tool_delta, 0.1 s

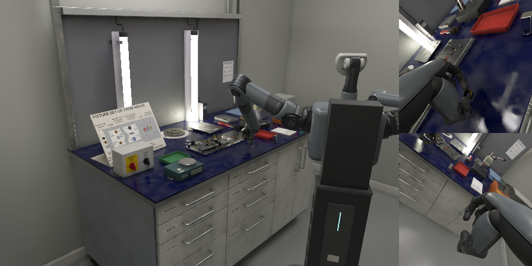R 895 558 1803, 0 100 0, -66 0 75, 10, tips 17 28 108, 26 65 109, 6 44 75, -13 40 67. L 310 697 1879, 3 100 -2, 22 -3 -97, 6, tips 16 -30 108, 25 -59 110, 6 -45 64, -13 -42 57. Base. Camera 733, 0 32 95, 100 0 0

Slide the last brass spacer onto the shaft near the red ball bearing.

R500500500500500500499t500500500i500500500m500500500r500500500 L501466486501500502494t502490496i499509495m500500500r500500500 B500500500
